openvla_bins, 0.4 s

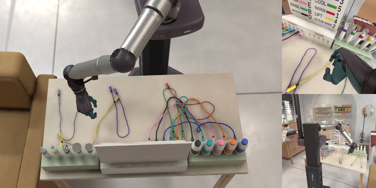R -220 82 1844, 38 39 84, 6 90 -44, 13, tips 18 27 106, 17 67 108, 6 43 74, -10 40 66, -22 39 59. Base. Camera 2581, -1 -44 -90

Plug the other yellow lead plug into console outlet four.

162 113 155 127 91 51 35 128 128 128 128 128 128 128 128 128 128 128 128 128 128 128 128 128 128
